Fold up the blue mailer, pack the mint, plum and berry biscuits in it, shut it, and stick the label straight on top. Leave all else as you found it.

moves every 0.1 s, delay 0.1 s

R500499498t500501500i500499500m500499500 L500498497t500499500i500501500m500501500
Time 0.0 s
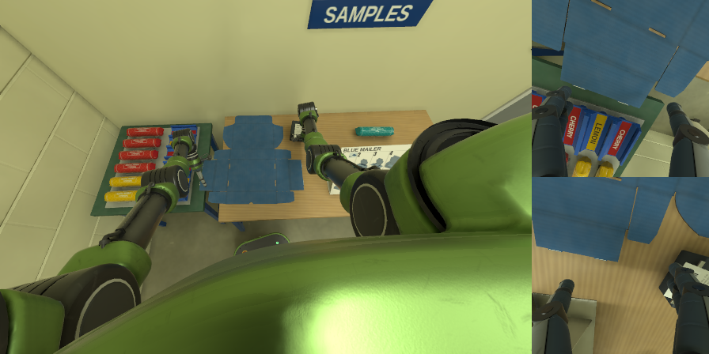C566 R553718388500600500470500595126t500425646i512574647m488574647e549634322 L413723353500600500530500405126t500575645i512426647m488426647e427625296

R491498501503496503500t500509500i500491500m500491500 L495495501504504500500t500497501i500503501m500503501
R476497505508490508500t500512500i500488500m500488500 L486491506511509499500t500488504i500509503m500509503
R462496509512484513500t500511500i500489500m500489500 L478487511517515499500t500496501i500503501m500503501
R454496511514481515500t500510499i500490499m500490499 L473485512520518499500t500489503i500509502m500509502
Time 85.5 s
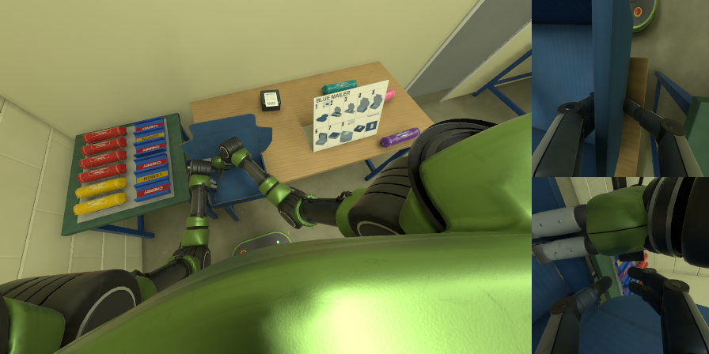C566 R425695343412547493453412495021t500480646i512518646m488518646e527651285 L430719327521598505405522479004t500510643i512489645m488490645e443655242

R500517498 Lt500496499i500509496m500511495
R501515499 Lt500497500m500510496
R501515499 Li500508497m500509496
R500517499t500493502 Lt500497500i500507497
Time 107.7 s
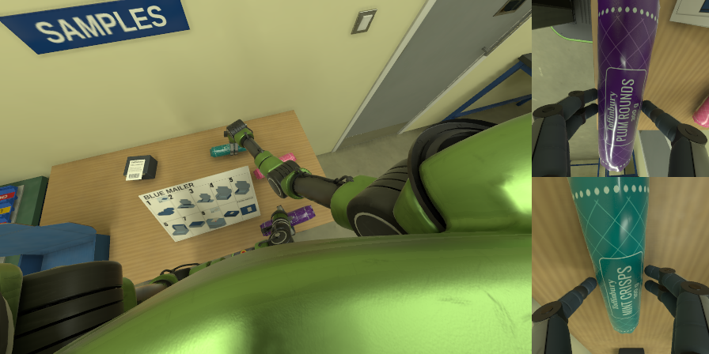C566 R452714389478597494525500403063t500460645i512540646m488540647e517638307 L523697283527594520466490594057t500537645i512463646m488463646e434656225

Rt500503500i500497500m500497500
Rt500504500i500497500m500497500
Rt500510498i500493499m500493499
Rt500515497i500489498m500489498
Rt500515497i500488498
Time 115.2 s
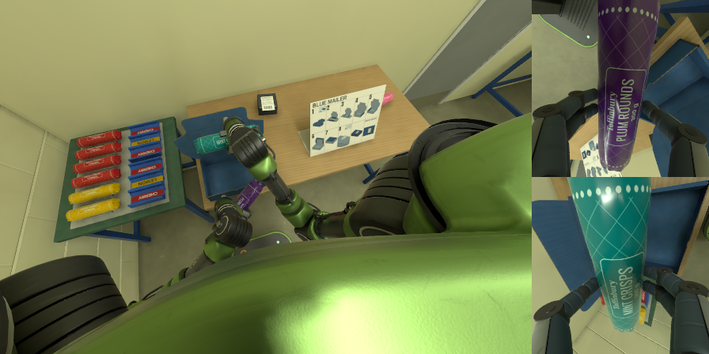C566 R465639349464585540526550417057t500464645i512538646m488537647e541656270 L474672293514594531424490564057t500537645i512463646m488463646e422651208

B494519500
B496513500
B498508500
hold
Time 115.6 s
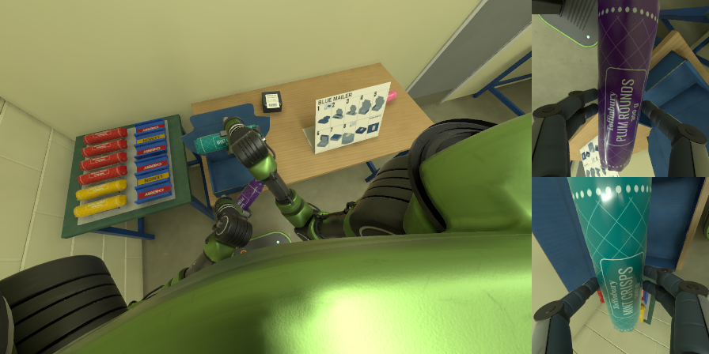C566 R465639349464584540526550417057t500464645i512538646m488537647e541656270 L474672293514594531424490564057t500537645i512463646m488463646e423651208

hold
hold
hold
hold
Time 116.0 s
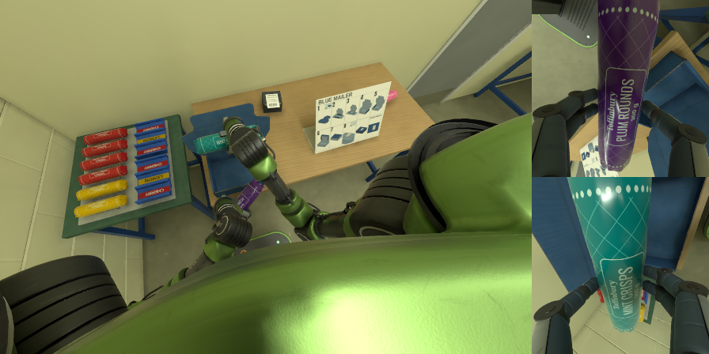C566 R465639349464585539526550417057t500464645i512538646m488537647e540656269 L474672292514594531424490564057t500537645i512463646m488463646e421651207

hold
hold
hold
hold
R500520504 L488499500500495500500
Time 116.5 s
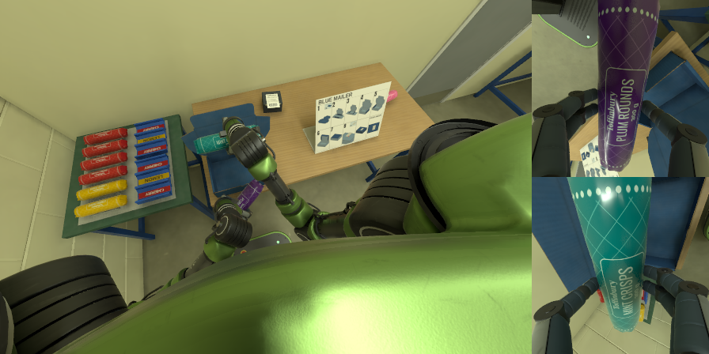C566 R465639349464585540526550417057t500464645i512538646m488537647e541656269 L474672293514594531424490564057t500537645i512463646m488463646e422651207

R499542509 L475498500500489500500
R498560512 L465498500500485500500
R498564513 L463498500500484500500
R498564514 L463499500500484500500
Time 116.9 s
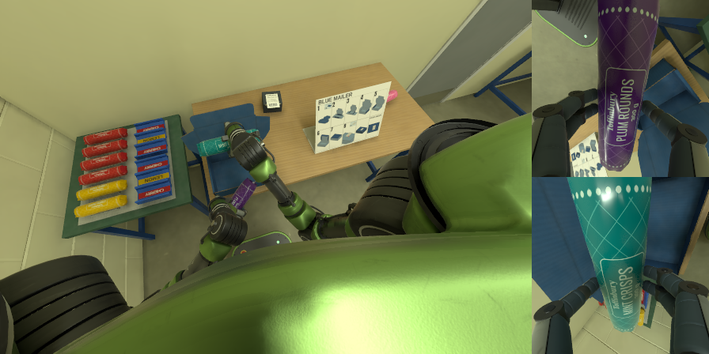C566 R464653352464585539526550417057t500464645i512538646m488537647e546656265 L466672293511594532417491555057t500537645i512463646m488463646e422650202

R498565514 L462499500500484501500
R498565514 L463499501501484501500
R498564514501501500500 L463498501501484501500
R498563514 L463499501500484501500
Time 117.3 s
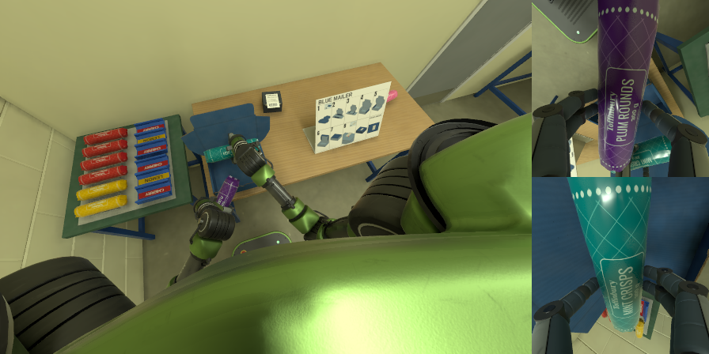C566 R463676357464585539526550417057t500464645i512538646m488537647e549656263 L452672294504594534408490538057t500537645i512463646m488463646e426649197

R497561514 L462498500500484501500
R496557515 L462499501500484500500
R496553516 L463498501500483500500
R497546514t500513498i500488498m500488497 L463498501500483501500
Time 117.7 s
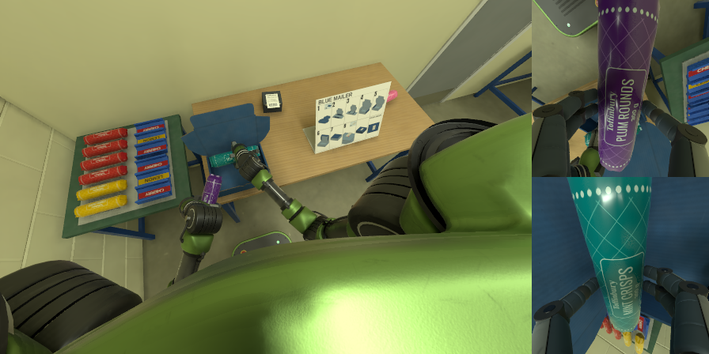C566 R462697363465585540525550417057t500464645i512538646m488537647e546656265 L439672294498594534403491520057t500537645i512463646m488463646e434649194

R497541511 L463498501500484501500
R498533508 L463499501501484501500
R499527505t500510499i500491499m500491499 L465499500501485501500
R500516502t500503500i500497500m500497500 L475499499500489501500
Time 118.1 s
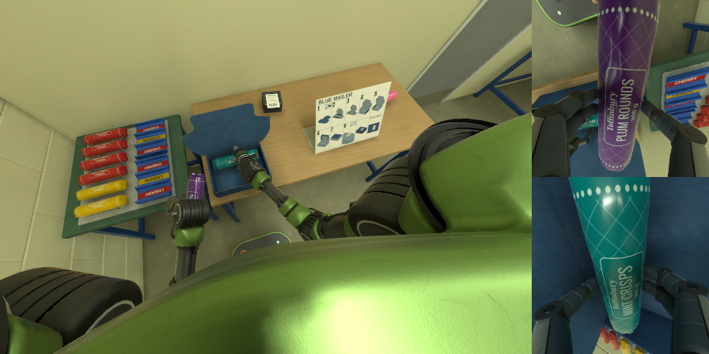C566 R461711367465584540525550417057t500464645i512538646m488537646e543656268 L426672295492594533400491501057t500537645i512463646m488463646e442650196

R501508500t500499500i500501500m500501500
Rt500498500i500502500m500502500
R501501498t500500499i500501500m500501500
R501501498t500499500i500501500m500501500
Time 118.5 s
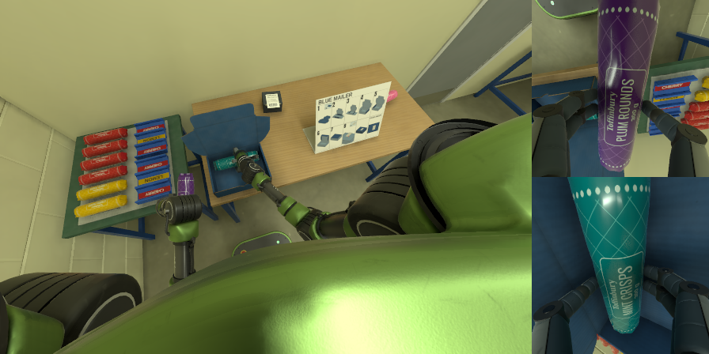C566 R461714368464584540525550417061t500461645i512540646m488539646e542656269 L421672295489594532401490494057t500537645i512463646m488463646e443651197

R501501498t500497500i500503500m500503500
Rt500496500
Rt500497500
Ri500501500
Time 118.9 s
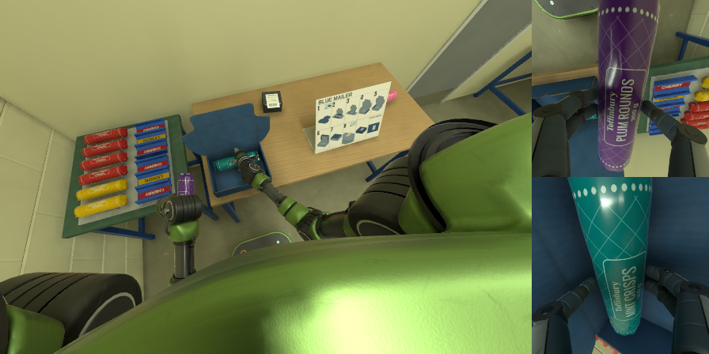C566 R461715367465584540525550417066t500458645i512542646m488541646e543656269 L421672295489594532401490494057t500537645i512463646m488463646e443651197

Rt500496500i500503500m500503500
R501499498
R502498497i500502500 L502499501500501499500
R505488494 L510502511496508498500
R508476491m500501500 L519506522492516496500
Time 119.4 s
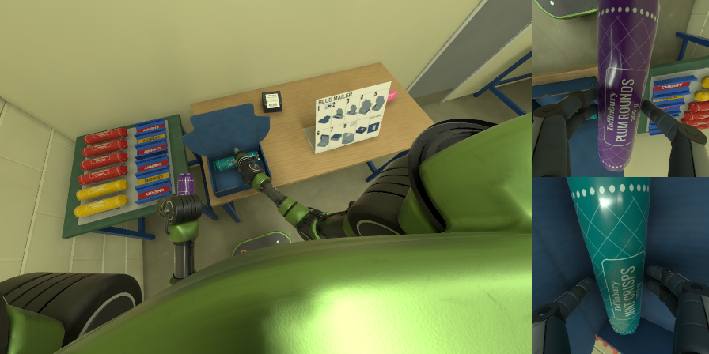C566 R461714367465584540525550417072t500455645i512544646m488544646e543656268 L421672296490594531400491496057t500537645i512463646m488463646e444651199

R510465489 L526509531489523494500
R509459490t500498500i500502500m500502500 L529510534488525494500
R507453492 L530510534488525493500
R507449496500501501500 L530510533488525494500
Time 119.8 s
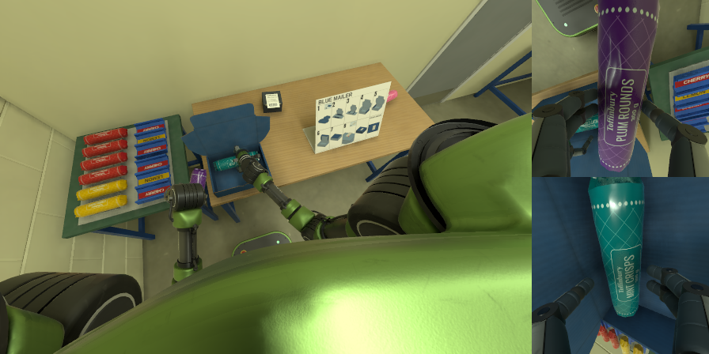C566 R464701363465584540525550417075t500453645i512545646m488545646e548656264 L431676307504598518403499524057t500537645i512463646m488463646e443655213

R521458502499504502500 L529510533488525493500
R538472509498508503500 L529510534488525493500
R554486514498511503500 L529510535488525493500
R560492516498512503500 L529510535488525493500
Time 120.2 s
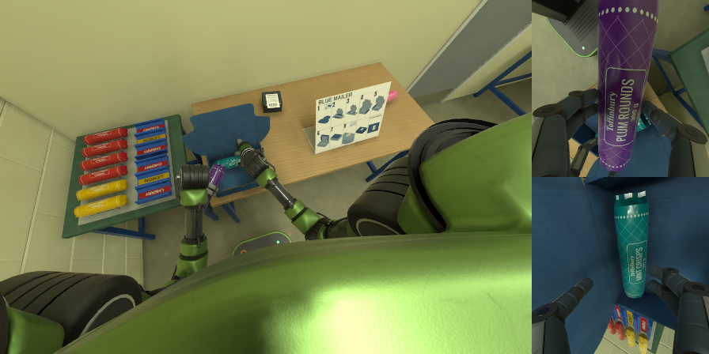C566 R472690365465584541519549415076t500453645i512546646m488545646e551656260 L440680317513599503413510548057t500537645i512463646m488463646e444656230

R562496517498512502500 L529511534488525494500
R562498517498512500500 L529511534488525494500
R561502519498512498500 L530511534488525493500
R560503522498512497500 L529511534488525493500
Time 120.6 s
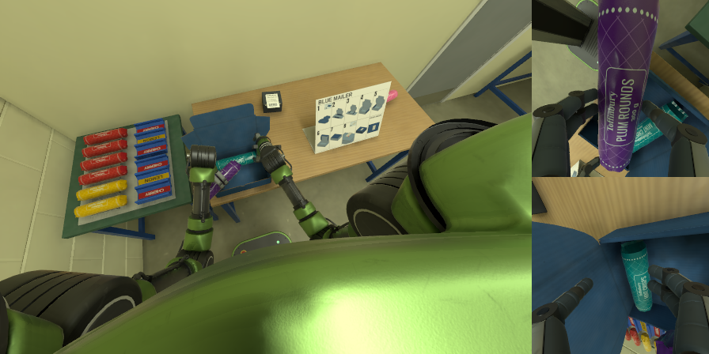C566 R493689371469585543506547412076t500453645i512546646m488545646e552656255 L450684328518597483432525569057t500537645i512463646m488463646e445655247

R556505527499513495500 L529511534488525493500
R553505533501514495500 L529511534488525493500
R549502539503516496500 L530510534489525493500
R544498540504517498500 L528510532489523494500
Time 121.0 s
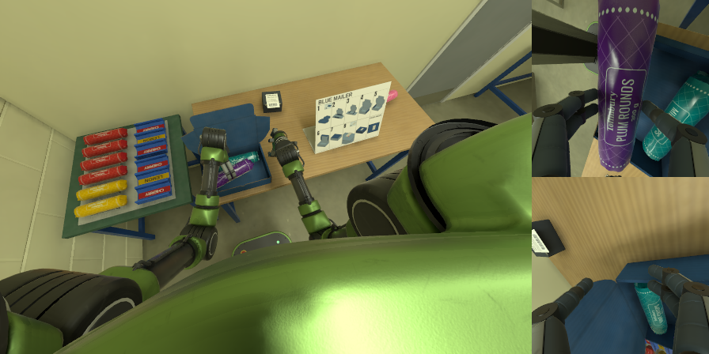C566 R512690381480586547495547412076t500453645i512546646m488545646e550656258 L460689340518591462458542581057t500537645i512463646m488463646e448649265

R529496529504513500500 L520506522493516496500
R515497515
L503499502
hold
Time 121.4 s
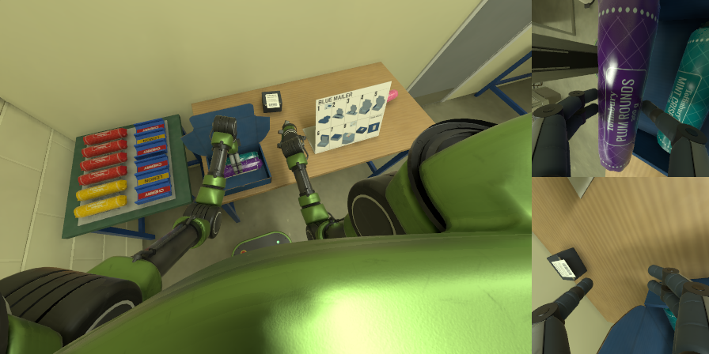C566 R522690390487585552483549415076t500453645i512546646m488545646e549656262 L466691347514587452475550583057t500537645i512463646m488463646e450644273

hold
hold
hold
R499500500 L499499500
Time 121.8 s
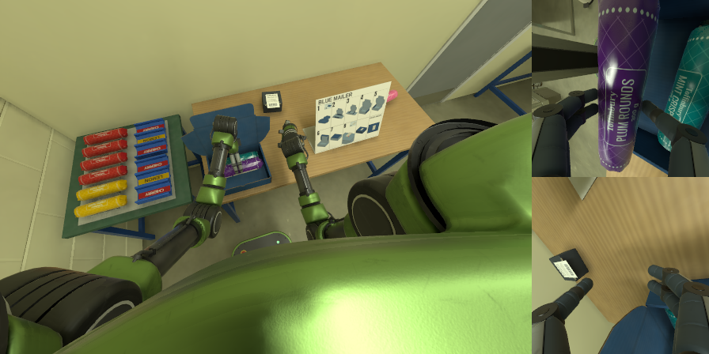C566 R522690390487584552483550415076t500453645i512546646m488545646e549656263 L466691347514587452475550583057t500537645i512463646m488463646e450644274

L498499501
R499499499
R499499499
hold
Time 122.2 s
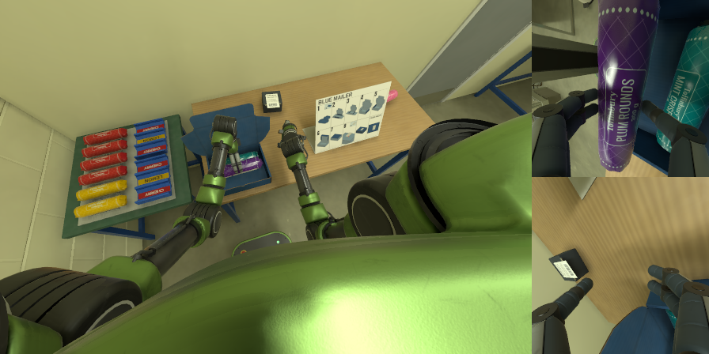C566 R522690391487584552483550415076t500453645i512546646m488545646e549656263 L466691347514587452474550583057t500537645i512463646m488463646e450644274

hold
L502513494
L504528490
L506539485
L506540486
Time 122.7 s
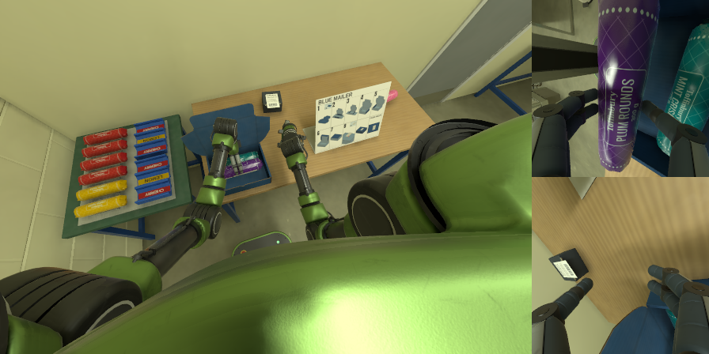C566 R522690391487584552483550415076t500453645i512546646m488545646e549656263 L467699345514587452474550583056t500537645i512463646m488463646e450646271

L504535488500499499500
L503530491
L502524493
L501521494t500489499i500510499m500510499
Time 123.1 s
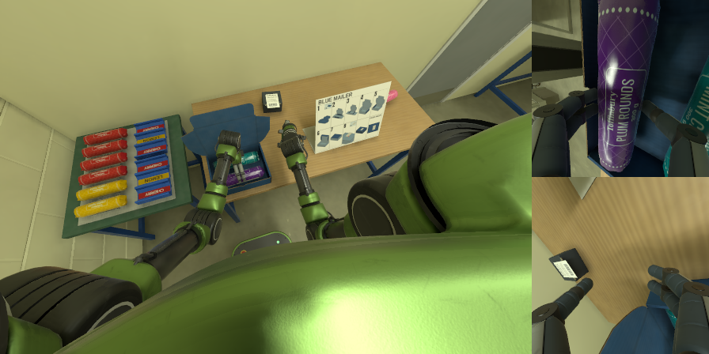C566 R522690391487584552483550415076t500453645i512546646m488545646e549656263 L468709342515586452474550582056t500537645i512463646m488463646e450647269

L501514496t500496500i500503500m500503500
Lt500501500i500499500m500499500
L500501500t500502500i500498500m500498500
L499501500t500501500
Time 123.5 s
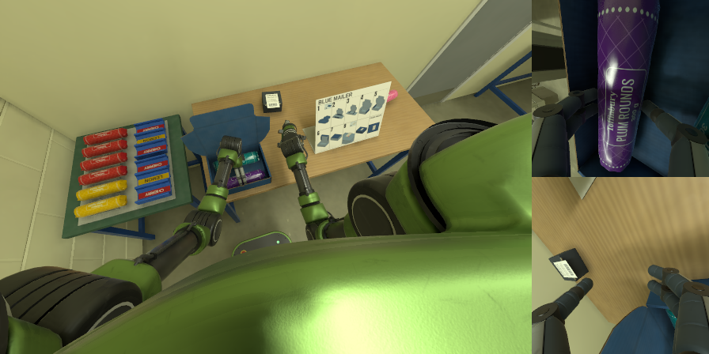C566 R522690391487584552483550415076t500453645i512546646m488545646e549656263 L469714341515586452474550583059t500538645i512461647m488462647e450647268

Lt500501500i500499500m500499500
L499500501t500503500i500497500m500497500
Li500497500m500497500
hold
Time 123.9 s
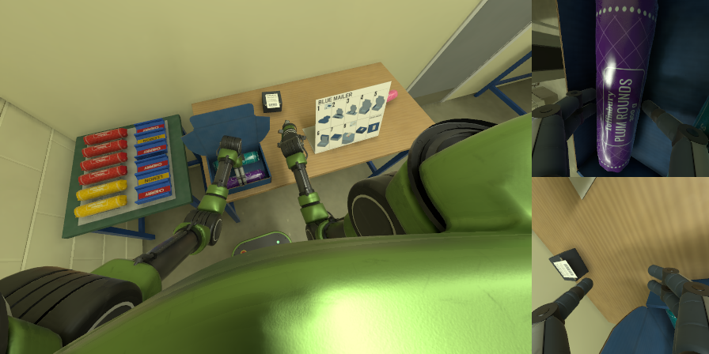C566 R522690391487584552483550415076t500453645i512546646m488545646e549656263 L468714342515587452474550583065t500540645i512458646m488458647e450647269

Lt500502500i500499500m500499500
Lt500506500i500498500m500498500
Lt500507500
R503499499500502500500i500501500m500501500 L499500500
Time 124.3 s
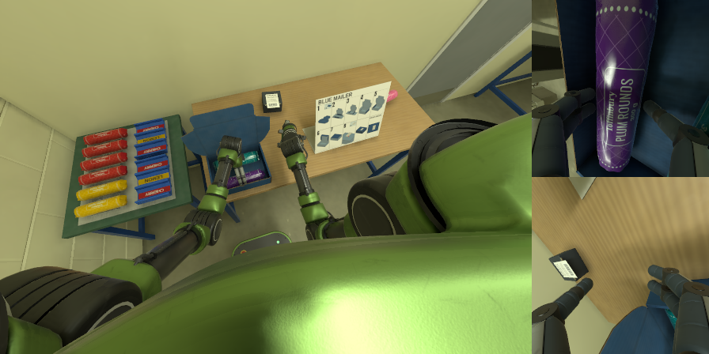C566 R522690391487584552483550415076t500453645i512546646m488545646e549656263 L468714342515587453474550583069t500543645i512457646m488457647e450647269

R518498496498511504500 L498494502t500504500
R536496493496521509500t500499500m500502500 L498487505
R549495491494528512500i500501500 L498481507t500499500
R555495490494531514500i500501500 L498479507t500498500
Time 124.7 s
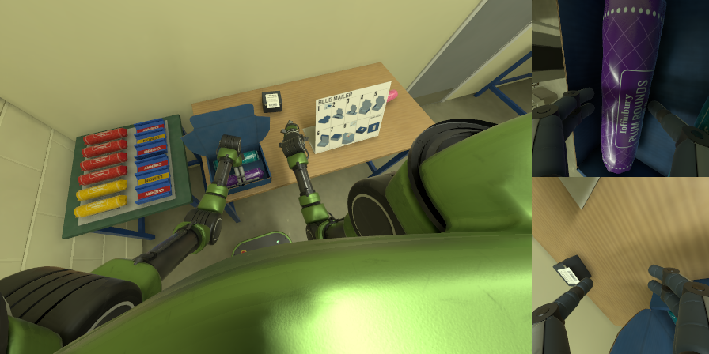C566 R529690390489585551468546417077t500453645i512546646m488546646e549656262 L468712343515587452474550583075t500548645i512456646m488456647e450646270

R556496490494532514500 L497478507
R556496490494532514500t500499500i500501500 L497477507t500499500i500499500m500499500
R555496490493532513500 L497475505
R555495490493532513500t500498500i500501500m500501500 L498472504t500501500i500498500m500498500
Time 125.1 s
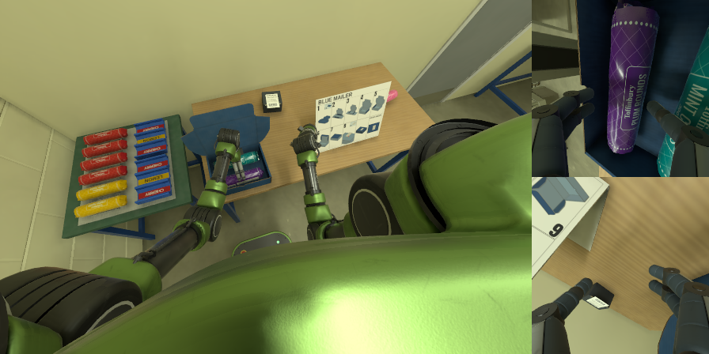C566 R548688387493587548433532433078t500452645i512547646m488547646e549656263 L467705346515587453474550583073t500546645i512456646m488456647e450645272

R556495490493532513500i500501500 L499470501
R556495491493532513500 L499468499m500498500
R556495491493532514500i500501500m500501500 L499471494501500500500t500501500i500499500
R555495491493532514500i500501500 L497476488502500500500
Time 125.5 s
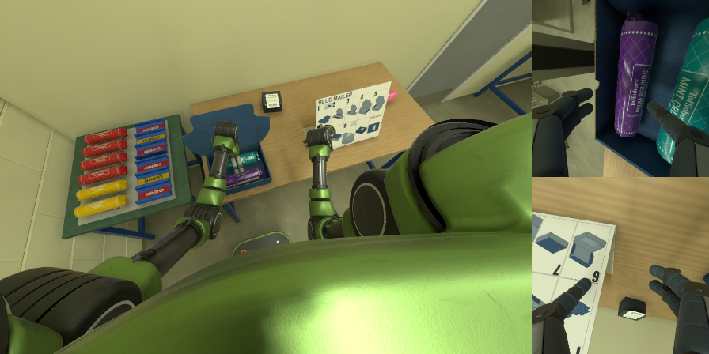C566 R568687383495590543409514461080t500450645i512548646m488548646e550656268 L467695346515587453474550583076t500547645i512454646m488454647e450645272

R555495490493532514500m500501500 L496485479505500499500
R555495490493532513500i500501500m500501500 L494492470507500499500
R556495490493532513500i500501500 L493497464508500498500
R556495490493532513500t500499500m500501500 L492499462508500498500
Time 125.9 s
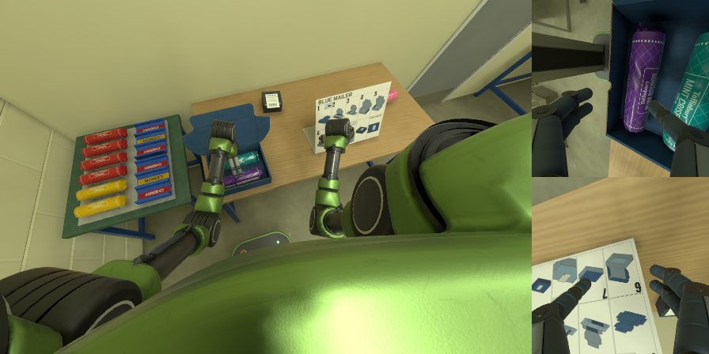C566 R587686380495592538400495497081t500450645i512548646m488548646e553655278 L465690339516590459474544586076t500547645i512454646m488454647e448650261

R556495490493532513500i500501500 L492499462508501498500
R555495490493532514500t500498500i500501500m500502500 L492500462508501498500
R555495490493531514500 L493500462509500498500
R556495490493531514500i500502500 L493500462509500498500
